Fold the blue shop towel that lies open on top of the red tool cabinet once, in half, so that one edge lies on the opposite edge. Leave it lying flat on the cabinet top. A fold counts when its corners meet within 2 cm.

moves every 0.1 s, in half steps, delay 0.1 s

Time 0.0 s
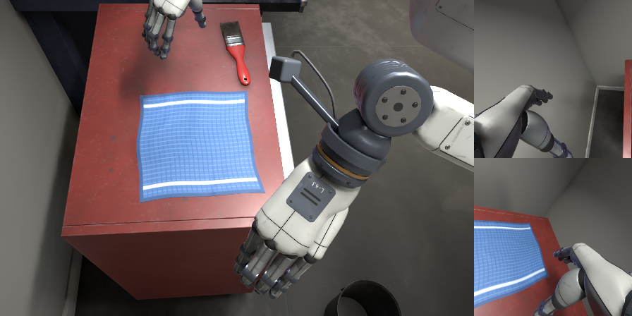C561 R478637396499600500434499425096t515488623i521606624m504606625r487607622l472604602e522538446 L517614286500600500566500575096t515512623i521394624m504394625r487393622l472396602e598577284

hold
R500504500 L500504500
R500516500e500516500 L500516500e500516500
R500530500e500530500 L500530500e500532500
R500542500e500542500 L500542500e500542500
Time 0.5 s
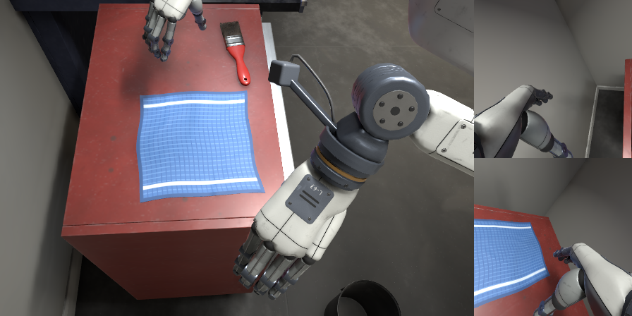C561 R478640396499600500434499425096t515488623i521606624m504606625r487607622l472604602e522540446 L517617286500600500566500575096t515512623i521394624m504394625r487393622l472396602e598579284

R500550500e499552504 L500552500e502546500
R500548500e498550502 L500548500e502544500
R500544500e500544502 L500544500e500542500
R500542500e500542500 L500540500e500542500
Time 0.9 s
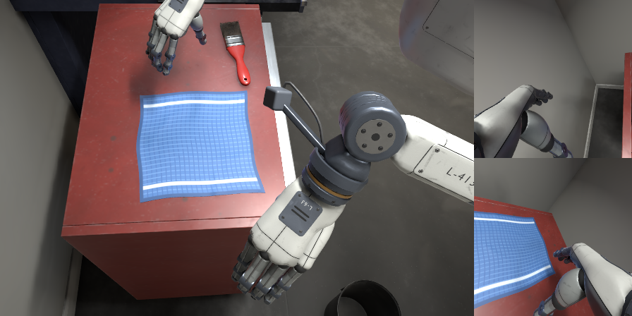C561 R478650396499600500434499425096t515488623i521606624m504606625r487607622l472604602e522550447 L517627286500600500566500575096t515512623i521394624m504394625r487393622l472396602e599588285

R500542500e500542500 L500542500e500542500
R500540500e500540500 L500540500e500540500
R500540500e500540500 L500540500e500540500
R500538500e500540500 L500538500e500540500
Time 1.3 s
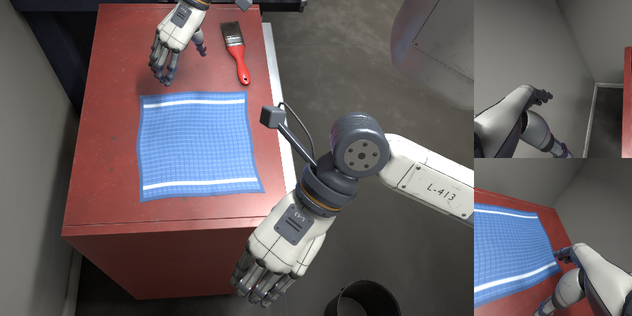C561 R478659396499600500434499425096t515488623i521606624m504606625r487607622l472604602e522559447 L517636286500600500566500575096t515512623i521394624m504394625r487393622l472396602e599597285

R500538500e500538500 L500538500e500540500
R500532500e502532498 L500534500e500536500
R500522500e501520496 L500522500e498528498
hold
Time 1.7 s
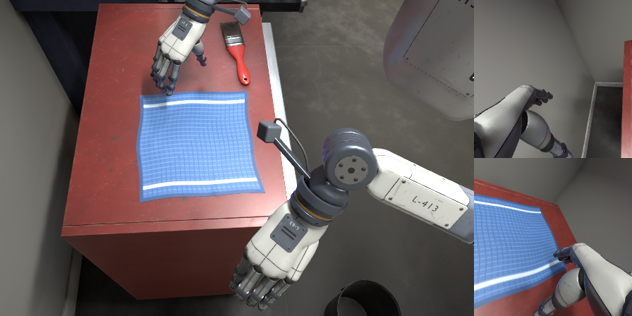C561 R478667396499600500434499425096t515488623i521606624m504606625r487607622l472604602e522568446 L517644286500600500566500575096t515512623i521394624m504394625r487393622l472396602e598607284

hold
hold
hold
hold
hold
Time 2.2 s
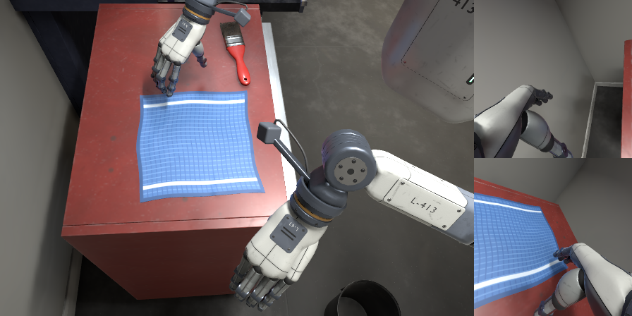C561 R478667396499600500434499425096t515488623i521606624m504606625r487607622l472604602e522568446 L517644286500600500566500575096t515512623i521394624m504394625r487393622l472396602e598607284

Li499500500m500510500r500504501
Li497500500m500534493r500524499l501512505
Li495500500m501555471r501558481l505543504
Li495500500m502550457r502560455l507563481
Lm502528461r502539451l505551456
